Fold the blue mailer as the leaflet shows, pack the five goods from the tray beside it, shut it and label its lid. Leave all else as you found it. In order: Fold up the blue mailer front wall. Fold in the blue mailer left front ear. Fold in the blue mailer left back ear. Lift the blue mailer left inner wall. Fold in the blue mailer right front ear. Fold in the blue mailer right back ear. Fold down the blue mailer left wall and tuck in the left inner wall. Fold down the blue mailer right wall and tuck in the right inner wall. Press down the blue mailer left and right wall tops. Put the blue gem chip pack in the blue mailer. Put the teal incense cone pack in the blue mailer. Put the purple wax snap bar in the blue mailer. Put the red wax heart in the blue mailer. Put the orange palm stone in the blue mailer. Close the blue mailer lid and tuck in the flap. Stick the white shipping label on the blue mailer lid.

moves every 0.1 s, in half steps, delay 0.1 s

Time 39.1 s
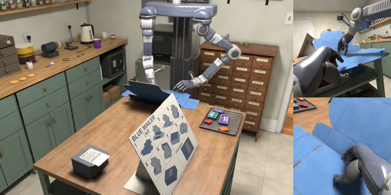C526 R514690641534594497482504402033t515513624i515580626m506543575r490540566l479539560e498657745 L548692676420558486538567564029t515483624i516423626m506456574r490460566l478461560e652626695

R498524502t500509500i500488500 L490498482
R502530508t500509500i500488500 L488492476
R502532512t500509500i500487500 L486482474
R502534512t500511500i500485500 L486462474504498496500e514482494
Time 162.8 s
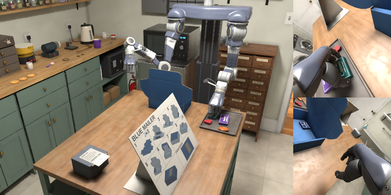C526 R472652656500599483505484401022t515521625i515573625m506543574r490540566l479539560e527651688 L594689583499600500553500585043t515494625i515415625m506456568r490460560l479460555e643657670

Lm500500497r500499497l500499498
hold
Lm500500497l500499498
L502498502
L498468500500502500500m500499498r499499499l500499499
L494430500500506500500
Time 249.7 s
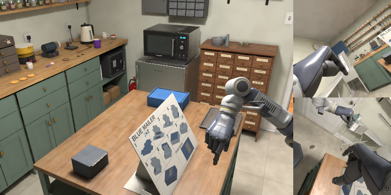C526 R559634424497600498439497421051t515501625i515592625m506544574r490541566l478539560e634627437 L517638363423550539544587478000t512439614i522476611m506452564r490457556l478458551e594653264

B502465499
B502461499
B503458499
B503455500
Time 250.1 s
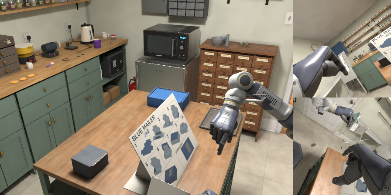C526 R566634437497600498439497421051t515501625i515592625m506544574r490541566l478539560e642627451 L524638376423550539544587478000t512439614i522476611m506452564r490457556l478458551e601653278

B503452500
B502448499
B503445499
B503443499
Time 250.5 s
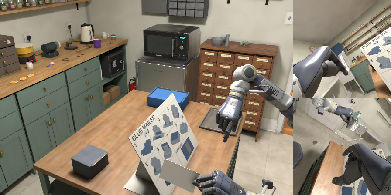C526 R576634456497600498439497421051t515501625i515592625m506544574r490541566l478539560e653627469 L534638395423550540544587478000t512439614i522476611m506452564r490457556l478458551e612653296

B503442499
B503439499
B504437500
B504436500
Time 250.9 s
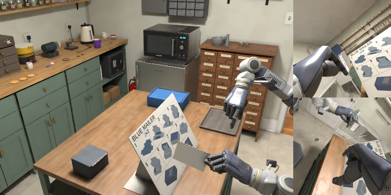C526 R590634479497600498439497421051t515501625i515592625m506544574r490541566l478539560e666627492 L547638418423550540544587477000t512439614i522476611m506452564r490457556l478458551e624653319

B504434499
B504433499
B504432499
B504431499
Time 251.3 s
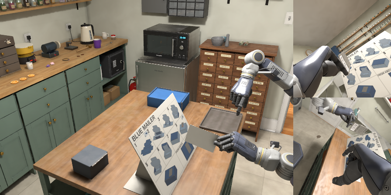C526 R604634504497600498439497421051t515501625i515592625m506544574r490541566l478539560e680627517 L561638443423550540544587477000t512439614i522476611m506452564r490457556l478458551e638653344

B504431499
B504431499
B504431499
B504431499
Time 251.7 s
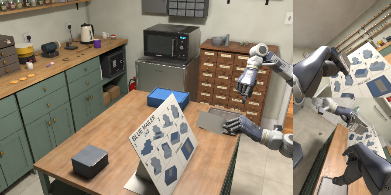C526 R621634534497600498439497421051t515501625i515592625m506544574r490541566l478539560e699627550 L579638473423550540544587477000t512439614i522476611m506452564r490457556l478458551e657653377

B504431499
B504432499
B504433500
B503434500
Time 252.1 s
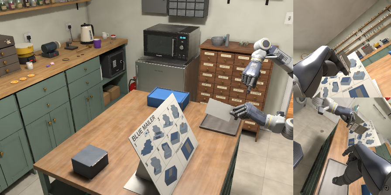C526 R635634557497600498438497421051t515501625i515592625m506544574r490541566l478539560e711627569 L592638497423550540544587477000t512439614i522476611m506452564r490457556l478458551e668653397

B503436499
B504438499
B504440499
B503441499
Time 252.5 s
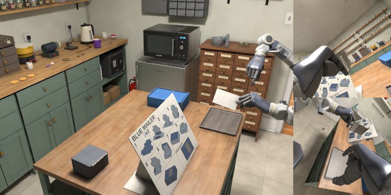C526 R651634585497600498438496421051t515501625i515592625m506544574r490541566l478539560e729627600 L608638524423550540544587477000t512439614i522476611m506452564r490457556l478458551e685653427

B503444499
B503447500
B503449500
B503452499
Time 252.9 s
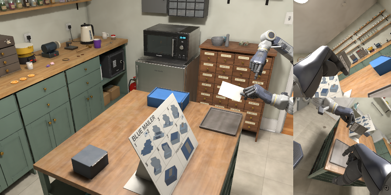C526 R664634606497600498438496422051t515501625i515592625m506544574r490541566l478539560e741627620 L620638546423550540544587477000t512439614i522476611m506452564r490457556l478458551e697653448

B503455499
B502458499
B502462500
B502466500
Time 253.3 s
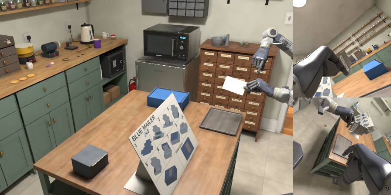C526 R674634623497600498438496422051t515501625i515592625m506544574r490541566l478539560e750627636 L630638563423550541544587477000t512439614i522476611m506452564r490457556l478458551e707653464

B502469500
B501472499
B501477499
B501481500
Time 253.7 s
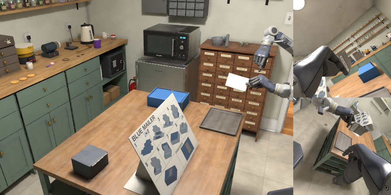C526 R680634635497600498438496422051t515501625i515592625m506544574r490541566l478539560e757627647 L637638574423550541544587477000t512439614i522476611m506452564r490457556l478458551e713653475

B501484500
B501488500
B501493500
hold
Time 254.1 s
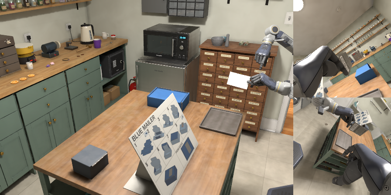C526 R684634640497600498438496422051t515501625i515592625m506544574r490541566l478539560e759627652 L640638579423550541544587477000t512439614i522476611m506452564r490457556l478458551e715653479

B500498501
B502495505
B504491509
B506486512
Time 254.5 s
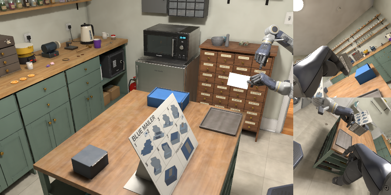C526 R683634640497600498438497421051t515501625i515592625m506544574r490541566l478539560e759627653 L640638579423550540544587477000t512439614i522476611m506452564r490457556l478458551e716653480

B508482516
B510478520
B512475524
B513471527
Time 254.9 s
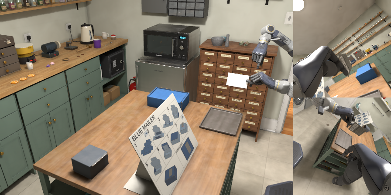C526 R679634645497600498442497419051t515501625i515592625m506544574r490541566l478539560e755627661 L639638582421550537545587479000t512439614i522476611m506452564r490457556l478458551e720653487

B515467531
B517464534
B519461538
B521457541
